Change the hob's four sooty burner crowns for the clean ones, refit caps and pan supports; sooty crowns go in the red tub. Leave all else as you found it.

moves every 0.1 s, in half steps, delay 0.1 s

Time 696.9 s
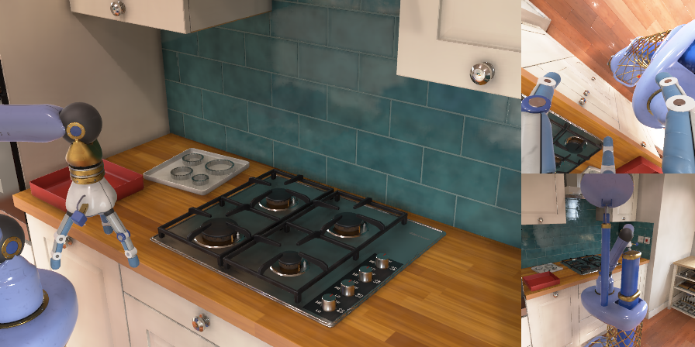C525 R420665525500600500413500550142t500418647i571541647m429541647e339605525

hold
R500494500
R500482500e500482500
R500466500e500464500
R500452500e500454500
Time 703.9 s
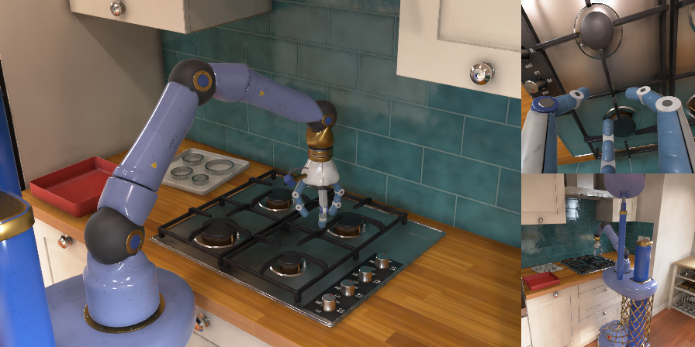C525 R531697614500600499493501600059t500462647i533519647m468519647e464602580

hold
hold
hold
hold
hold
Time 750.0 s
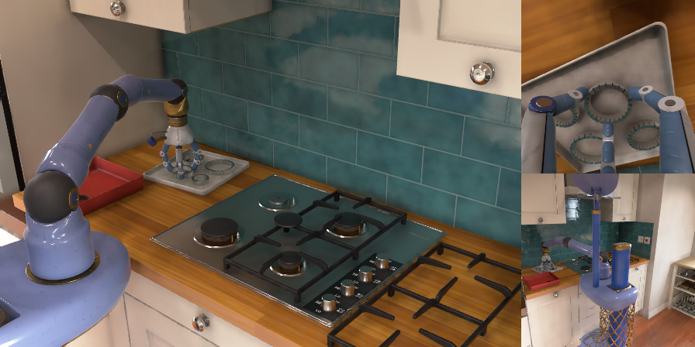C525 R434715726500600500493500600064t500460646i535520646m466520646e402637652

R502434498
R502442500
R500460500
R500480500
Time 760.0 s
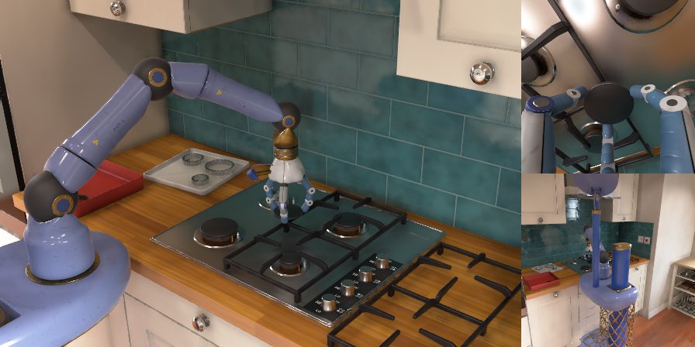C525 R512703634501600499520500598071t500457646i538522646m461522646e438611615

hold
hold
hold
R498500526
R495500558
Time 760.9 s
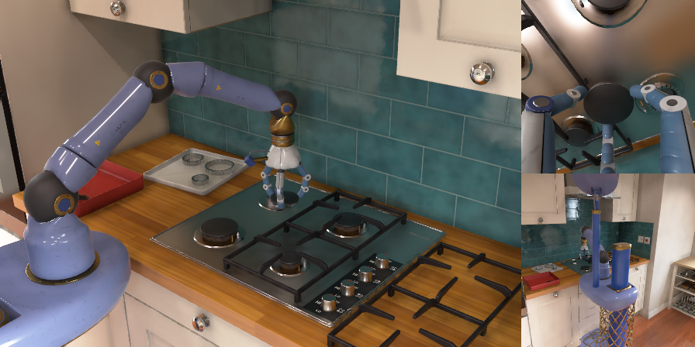C525 R510701650500600499520501598071t500457646i538522646m461522646e437615621

R487500601
R488500589
R492500568
R496500544
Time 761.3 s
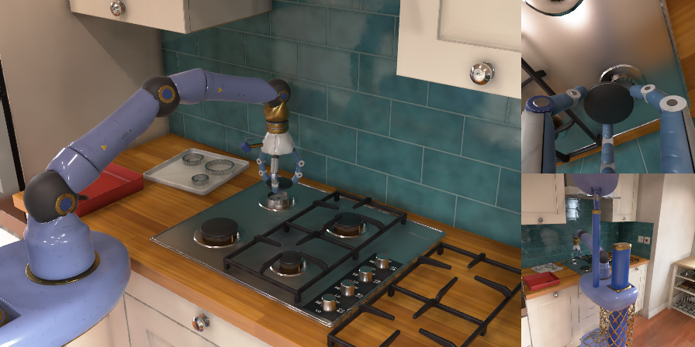C525 R507701672500600499520501598071t500458646i538522646m461522646e438627629

R498498520
R499498506
hold
hold
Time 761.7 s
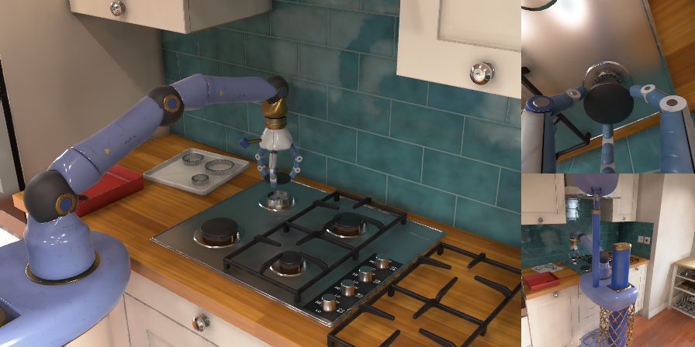C525 R506702678500600499520501598071t500458646i538522646m461522646e440632631

hold
R502518498
R504540498
R504548498
R502542500
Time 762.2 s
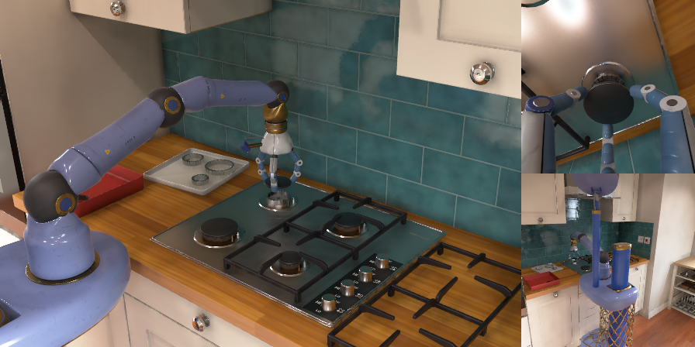C525 R506706677500600499520501598071t500458646i538522646m461522646e440633631

R500532500
R498524500
R498512500
Rt500504499i494498499m506497499
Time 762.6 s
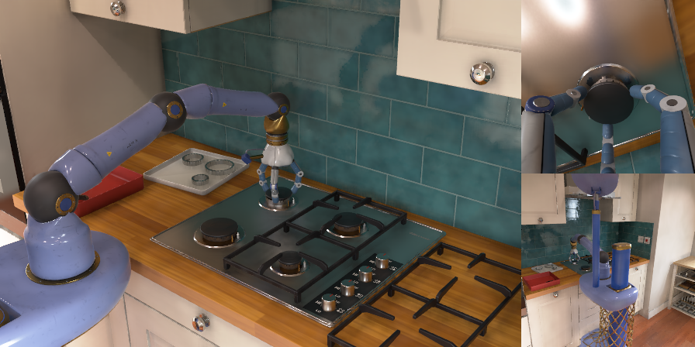C525 R507714677500600499520501598071t500458646i538522646m461522646e441636632

R500500500t500501500i498499500m502499500
Rt500499500i501500500m499500500
Rt500499500i501501500m499501500
Rt500498500i502501500m498501500
Rt500498500i502501500m498501500
Rt500494500i504503500m496503500
Rm497502500
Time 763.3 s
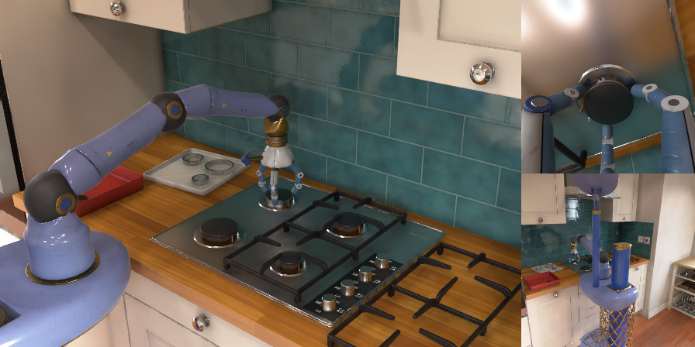C525 R507714677500600499520501598077t500454646i541523647m459523646e441636632

hold
hold
R500496500
R500482502
R500464502e496492502
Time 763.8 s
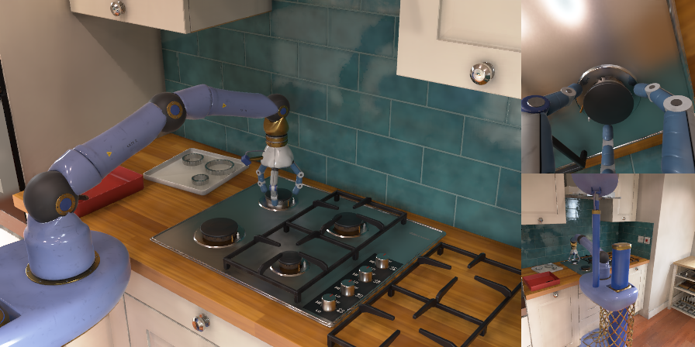C525 R507714678500600499520501598084t500450646i543525647m456525646e441636632

R498452500e494484499
R498450498e496482496
R500460498e501490494
R500472500e504496496
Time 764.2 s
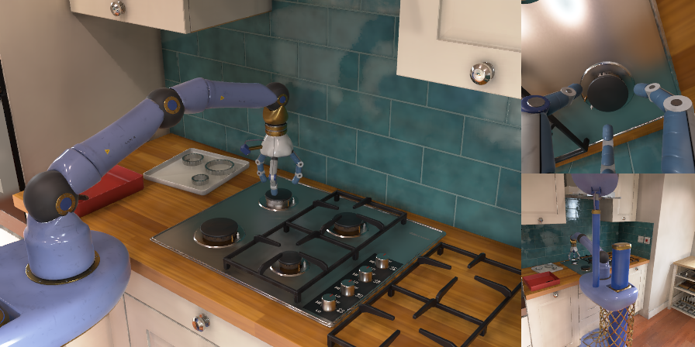C525 R506705678501600500520500598084t500450646i544525647m456525646e440633631

R500486502e502500498
Re502502500
hold
hold
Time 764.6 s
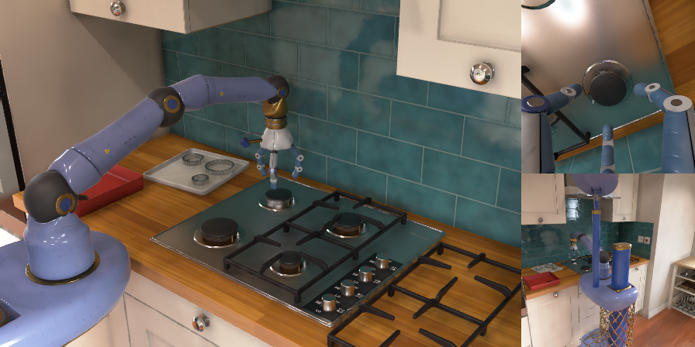C525 R506701678500600499520501598084t500450646i544525647m456525646e440633631

hold
R482498478t500494500i505503500m495503500
R460498452t500489500i510505500m491506500
R438496432i509505500m491505500
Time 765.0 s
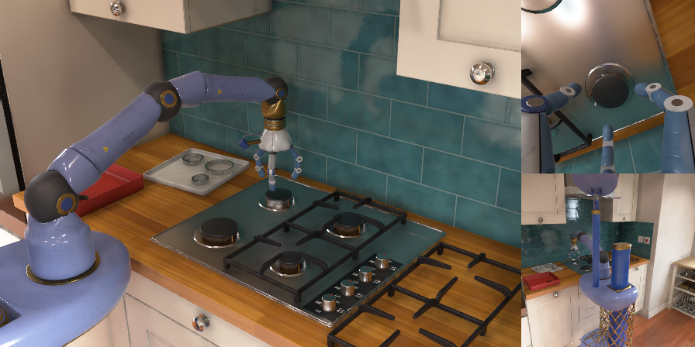C525 R504702675500600500520500598091t500446646i546527647m454526647e438629631

R425498419e430396478
R421498415t500498500e432408470
R420498412e439420462
R424500413e448432457
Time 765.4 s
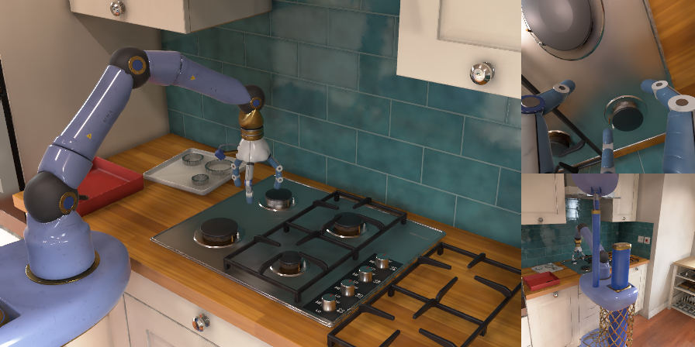C525 R489701658501600501520499598106t500439646i553531647m447530647e424607625

R426500413e452438453
R427500417e456446452
R432498426e460456452
R449498443e471470463
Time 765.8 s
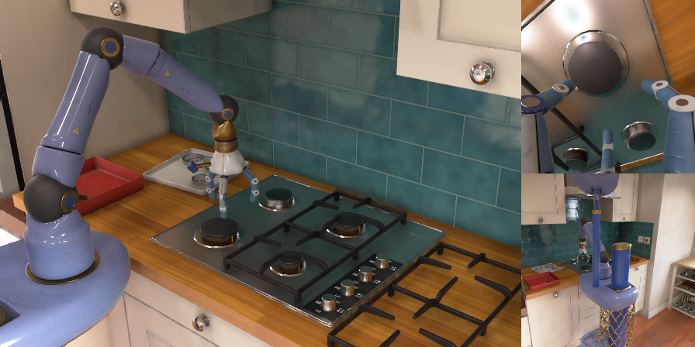C525 R473702640501600500520499598107t500439646i553531647m447530647e413592615

R465498463e482482476
R484500482e493492491
Re498498498
R500500500500500502500
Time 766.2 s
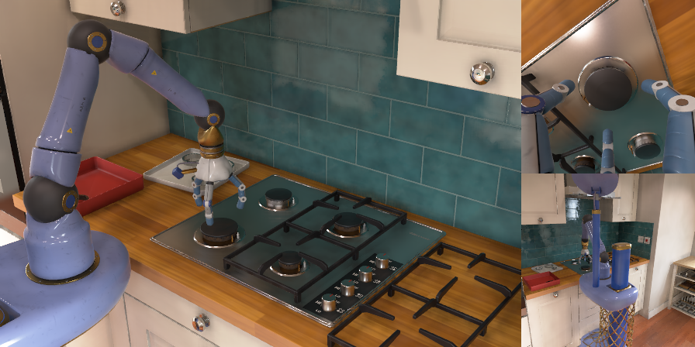C525 R467702633501600500520500598107t500439646i553531647m447530647e408587608

hold
hold
R502520500
R502542500
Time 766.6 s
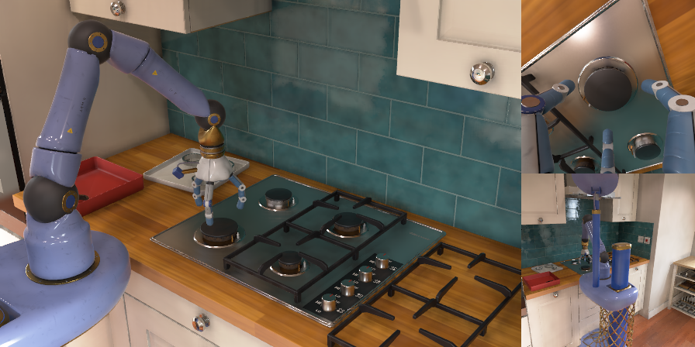C525 R467702633500600500520500598107t500439646i553531647m447530647e408587608

R502550500
R502544500
R500536500
R500526502
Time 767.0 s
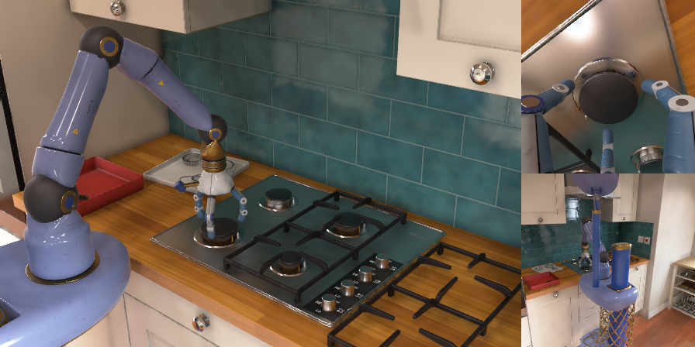C525 R467712633500600500520500598107t500439646i553531647m447530647e413591612

hold
R500502500
hold
Rt500507500i496498500m505498500
hold
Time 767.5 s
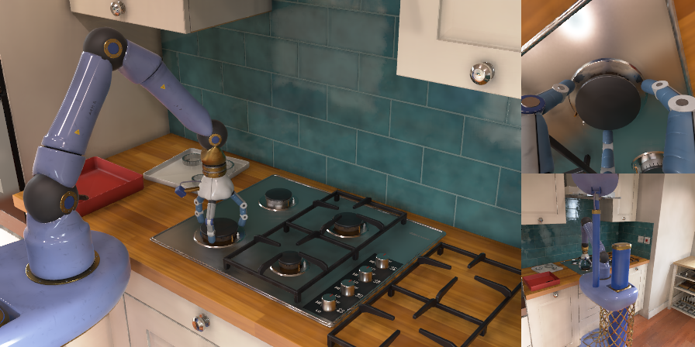C525 R467714633500600500520500598107t500439646i553531647m447530647e414593614

Rt500505500i496498500m505498500
Rt500501500i496497500m505497500
Ri496497500m500499500
Rt500501500i496498500m499500500
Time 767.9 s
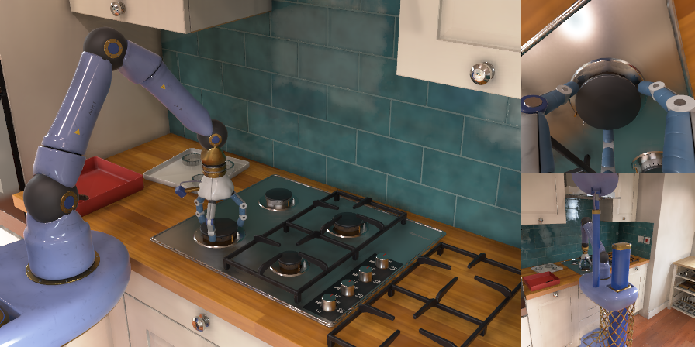C525 R467714633500600500520500598096t500445646i548528647m451528646e414593614

Rt500500501m504498500
Rt500504500i493496500m510495500
R500492500t500507500i488493500m514492500
R500478500t500508499i488493499
R502462500i488494499
R502448500t500508500i488495499
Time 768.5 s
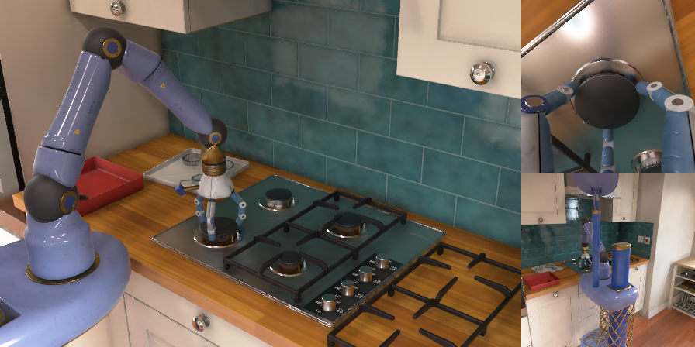C525 R467713633500600500520500598093t500445647i547526647m453527647e413592613

R502446498m512494499
R500458498
R500476498
R500490500
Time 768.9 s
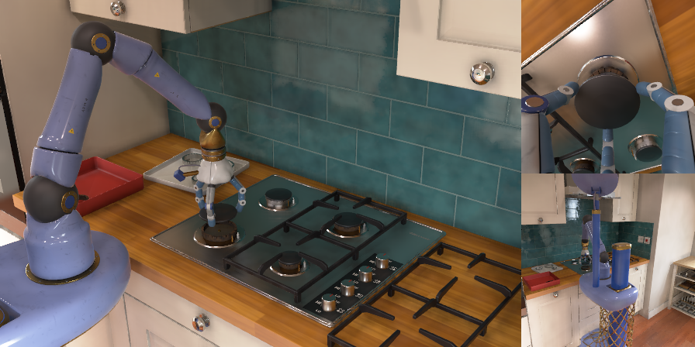C525 R467703633500600500520500598093t500445647i546526647m453527647e409588609

hold
hold
hold
R526498500e513512515
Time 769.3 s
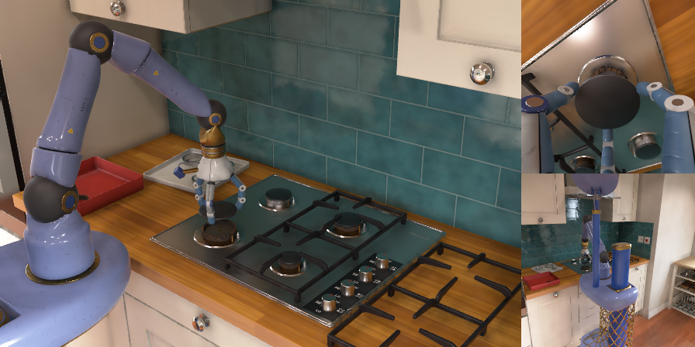C525 R467702633500600500520500598093t500445647i546526647m453527647e409588608

R556498501
R584500502
R600500501
R604500499
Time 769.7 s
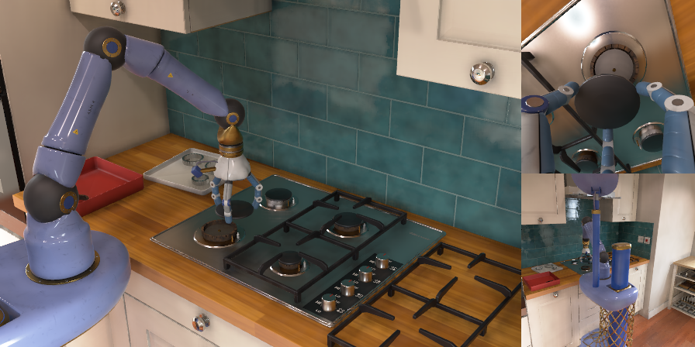C525 R481702633499600500520500598093t500445647i546526647m453527647e415592612

R606500500
R606502500
R602506499
R574522501
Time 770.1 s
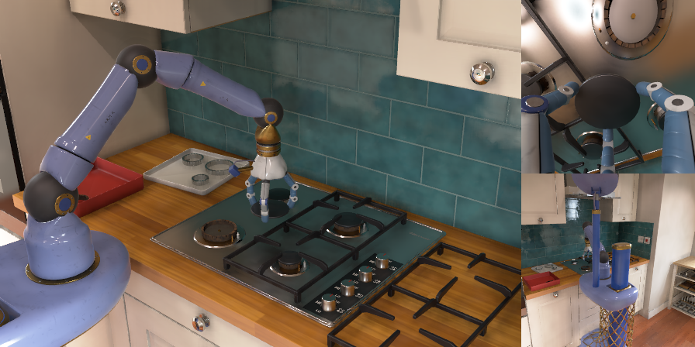C525 R503702634499600499520501598093t500445647i546526647m453527647e430603615

R542538500
R518538500
R506528501
R500512500
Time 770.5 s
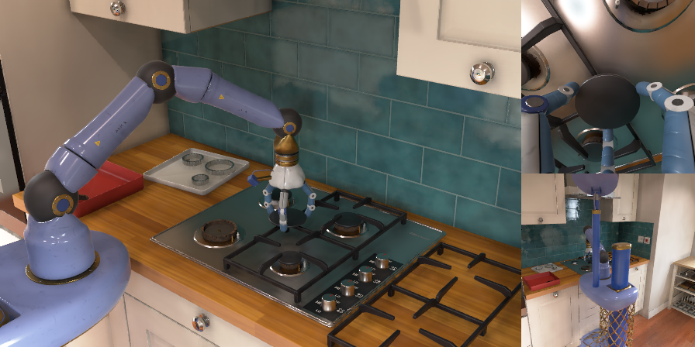C525 R512709634499600500520500598093t500445647i546526647m453527647e439613616

R498504500t500505500i491496500m509495500
Rt500502500i497499500m503498500
R500500500t500499500i501500500m499500500
R500500500t500499500i501501500m499501500
Rt500498500i502501500m499501500
Rt500498500i502501500m498501500
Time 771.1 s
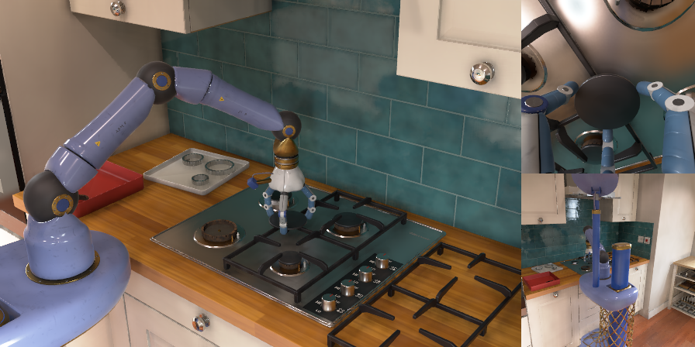C525 R511711634500600500520500598097t500443647i548527647m451528647e440613617

Rt500496500i504503500m497502500
hold
hold
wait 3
R498476500
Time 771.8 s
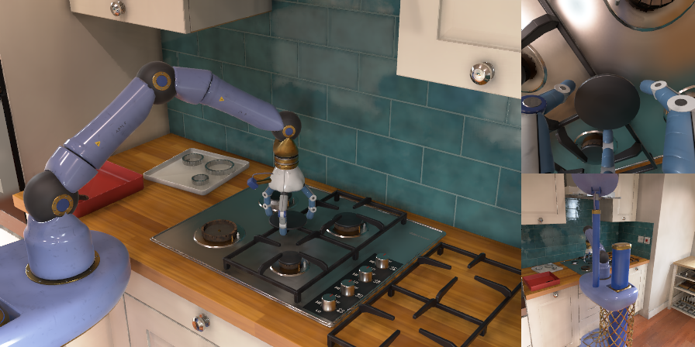C525 R511711634500600500520500598104t500440647i552530647m448530647e440613617

R488454501t500501500m501500500
R458454500e458458502
R426466501
R405482501
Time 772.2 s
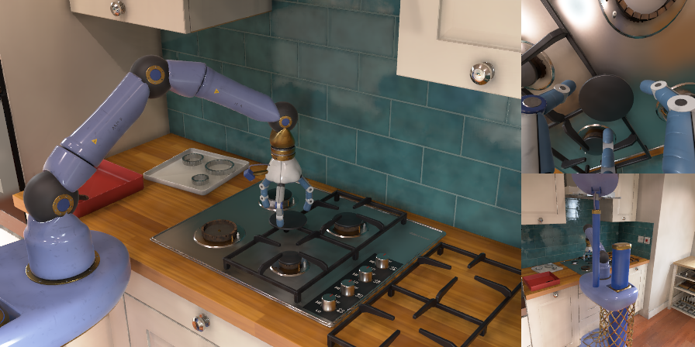C525 R508704634500600500520500598104t500440647i552530647m448530647e435608616

R398492499
R400500497
R402502495
R406502497
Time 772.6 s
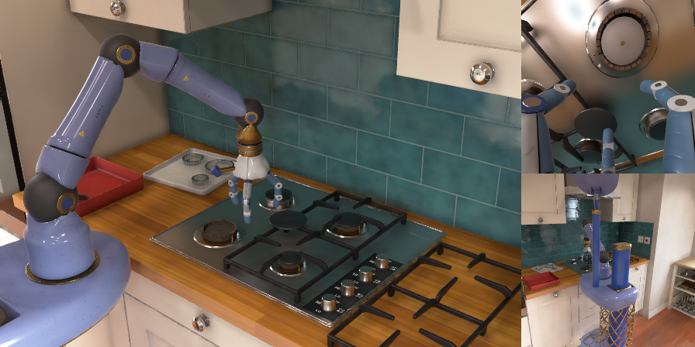C525 R487701634501600500520499598103t500440647i552530647m448530647e420596614

R418500501
R438500502
R458500502
R480500500
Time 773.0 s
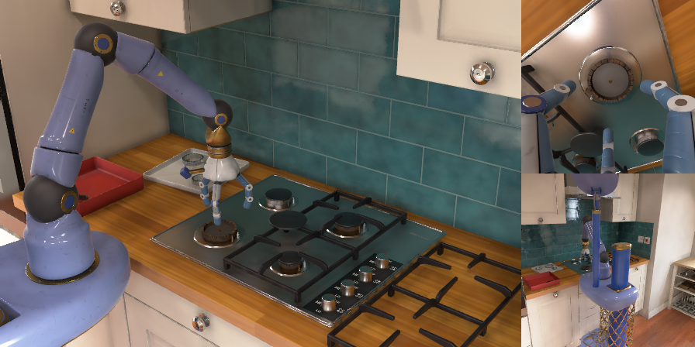C525 R470702633501600500520500598103t500440647i552530647m448530647e410589609

R494500499
hold
hold
hold
R500522500
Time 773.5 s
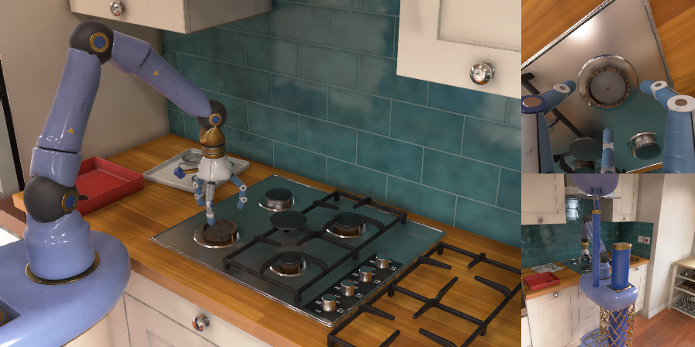C525 R467702633500600500520500598103t500440647i552530647m448530647e409588609

R500544500
R500554500
R500550498
R500540498
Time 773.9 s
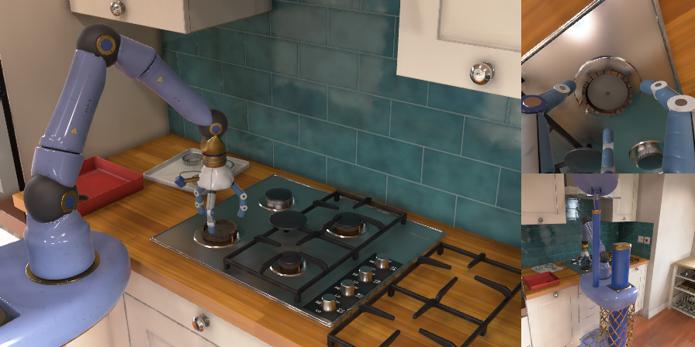C525 R467709633500600500520500598103t500440647i552530647m448530647e412591612

R500526498
R500512500
R500504500
hold
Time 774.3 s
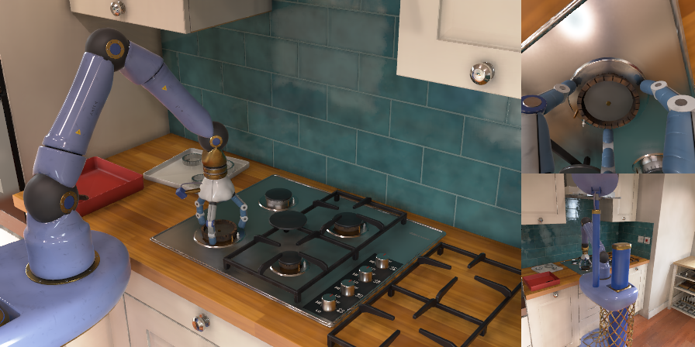C525 R467716633500600500520500598103t500440647i552530647m448530647e415593614

Rt500502500i498499500m502499500
Rt500508500i493496500m507496500
Rt500511500i490494500m510494500
Rt500509500i491495500
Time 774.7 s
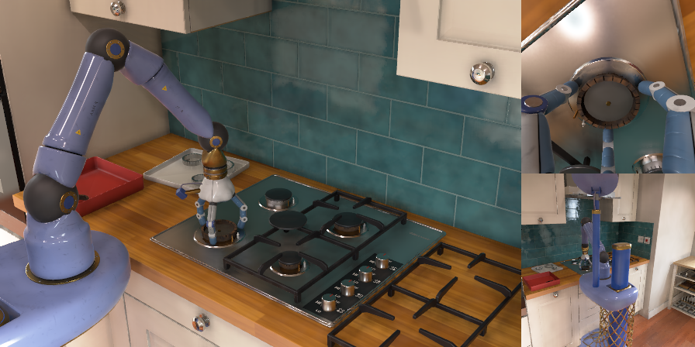C525 R468716633500600500520500598094t500446647i548527647m453528647e415593614

Rt500495500i499500500m500499500
Rt500498500i495497500m505497500
Rt500503499i491495499m510495499
Rt500507500i488493499m513493499
Rt500506500
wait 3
R498498500
R498486500e488496501
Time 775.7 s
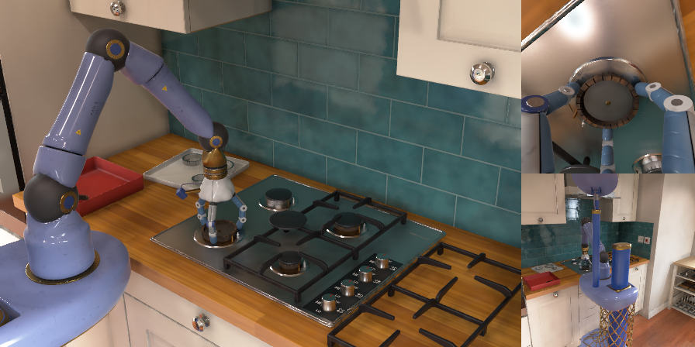C525 R468716633500600500520500598088t500447647i545525647m455525647e415593614

R498470500
R498450500
R500442500
R502450500
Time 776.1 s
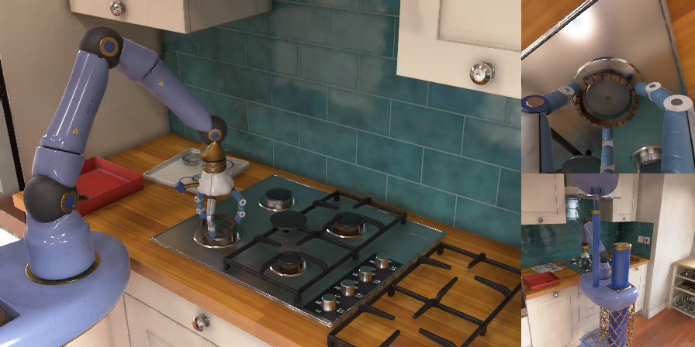C525 R467710633500600500520500598088t500446647i545525647m455525647e412591613

R502464502
R502482500
hold
hold
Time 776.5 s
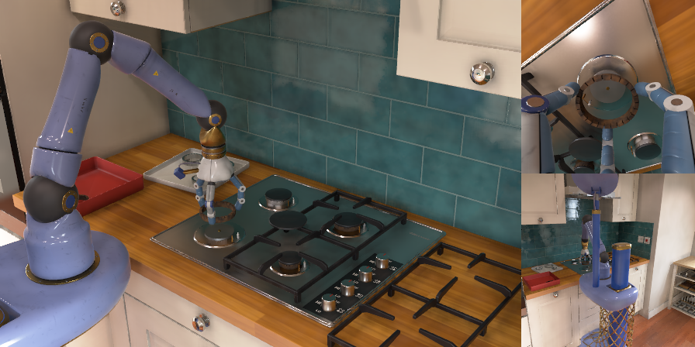C525 R467702633500600500520500598088t500446647i545525647m455525647e409588609

hold
R477498512500498500500i488496499m511495499
R453498528
R430500542500498500500
